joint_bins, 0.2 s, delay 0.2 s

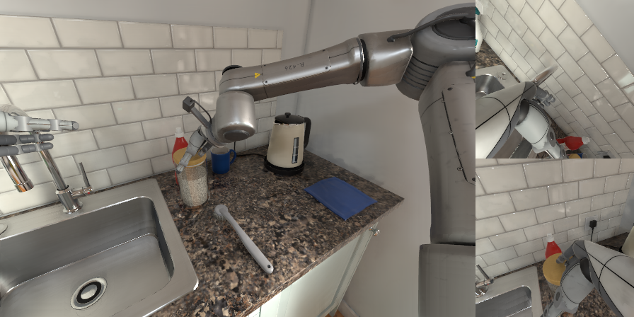R joints -52 142 63 108 -105 41 -57, 630 -173 202, 36 57 -74, 83 -56 -3, 72, tips 9 -10 133, 16 109 135, 7 47 78, -11 43 70. L joints 69 50 -20 117 -126 86 -44, 618 64 334, 46 -85 -26, -79 -52 33, 104, tips 9 10 133, 25 -112 135, 7 -113 135, -11 -113 131. Torso joints 655. Camera 133 -47 465, 75 -45 -48, -52 -86 0

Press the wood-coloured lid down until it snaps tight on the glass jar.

126 129 127 130 122 126 134 179 128 128 128 128 128 128 128 128 128 128 128 129 128 128 128 127 128 128 128 255 128 128 128 128 128 128 128 128 128 128 128 128 128
